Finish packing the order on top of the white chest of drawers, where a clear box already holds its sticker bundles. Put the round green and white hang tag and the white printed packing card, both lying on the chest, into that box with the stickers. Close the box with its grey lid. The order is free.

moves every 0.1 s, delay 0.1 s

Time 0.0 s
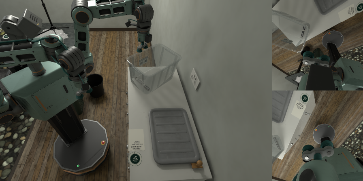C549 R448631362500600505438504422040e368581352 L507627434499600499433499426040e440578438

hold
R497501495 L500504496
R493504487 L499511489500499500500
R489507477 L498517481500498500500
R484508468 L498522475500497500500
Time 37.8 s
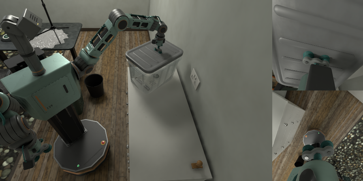C549 R416648302500600505438504422040e343580325 L546682503501600499564498423000e478602471

L500499500500500501500
hold
hold
L504506499500500502500
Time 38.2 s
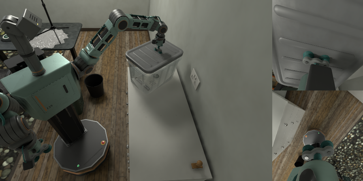C549 R416648302500600505438504422040e343580325 L546682503501600499564499423000e479602471

L507513498501500505500
L507514498501500505500
L505512499
L502508500
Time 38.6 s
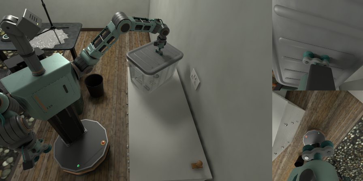C549 R417648302500600505438504422040e343580325 L548687503495600500564503423000e484607471

L499504500
L496501500500500501500
L494500500
L494500500
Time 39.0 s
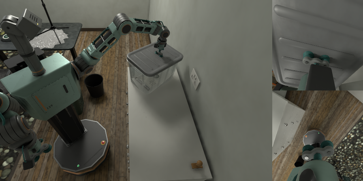C549 R416648302500600505438504422040e343580325 L548689503494600500564504423000e484607470

L494500500
L494501501500500500500
L495502501499500499500
L496503501499500499500
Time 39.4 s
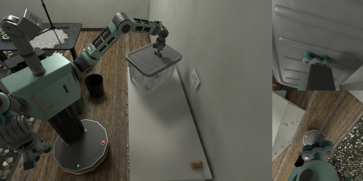C549 R417648302500600505438504422040e343580325 L546690503496600500564503423000e482605470

L497505501499500498500
L498506501499500498500
L498506501500500498500
L498506501500500499500
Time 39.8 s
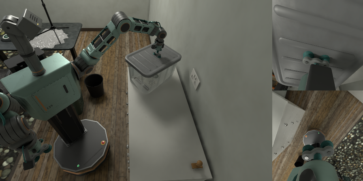C549 R416648302500600505438504422040e343580325 L545692503499600499564499423000e482605470

L499505500
L499505500500500500500
L499506500
hold
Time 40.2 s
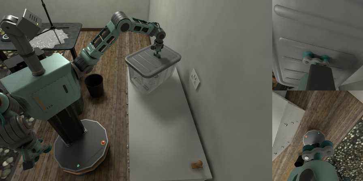C549 R416648302500600505438504422040e343580325 L545694503501600499564499423000e482605470

hold
L499502500500500500530
L499497500
L499489500
L499480500
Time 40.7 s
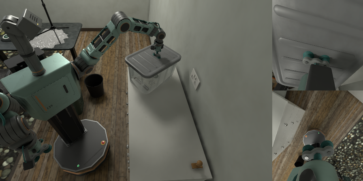C549 R417648302500600505438504422040e343581325 L545693503501600499564499423040e481604470

L498474499
L497469498
L493464496
L487461494
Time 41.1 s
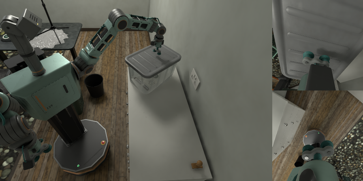C549 R416648302500600505438504422040e343580325 L544681502501600499564498423040e475599469

L480464491
L477469488
L478476488e481484485
L481482490e485488487
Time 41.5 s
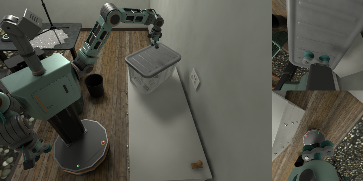C549 R416648302500600505438504422040e344580325 L536667499501600499564498423040e467591465

L485488493
L490492496
L495495498
hold
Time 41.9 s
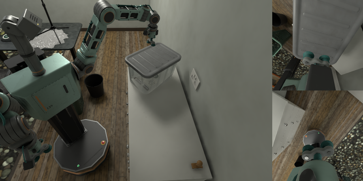C549 R416648302500600505438504422040e343581325 L529661496501600499564498423040e461587460

hold
hold
hold
L499500500
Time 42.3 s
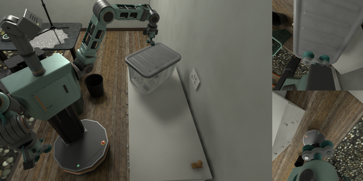C549 R417648302500600505438504422040e343581325 L529661495501600499564499423040e461587460

hold
hold
hold
hold
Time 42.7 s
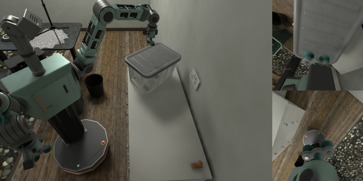C549 R416648302500600505438504422040e343581325 L529661495501600499564499423040e461587460

hold
hold
hold
hold
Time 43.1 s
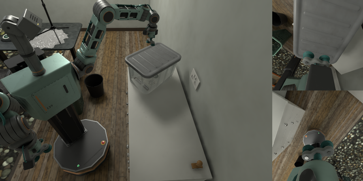C549 R416648302500600505438504422040e343581325 L529661495501600499564499423040e461587460

hold
hold
hold
hold
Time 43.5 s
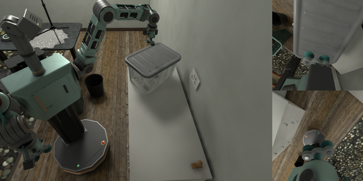C549 R416648302500600505438504422040e343581325 L529661495501600499564499423040e461587460

done
